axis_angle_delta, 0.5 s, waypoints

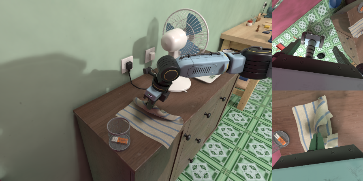R 557 -519 870, 22 -17 -96, -62 -79 -1, 2. L 421 -31 1201, 0 0 -100, 0 -100 0, 110. Camera 626 23 1337, -1 -81 -58, -100 0 2

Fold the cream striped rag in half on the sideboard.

right position: 0.8 1.1 -0.6; rotation: -0.29 -0.90 0.33 0.3; gripper: 0.0
left position: 0.0 0.0 0.0
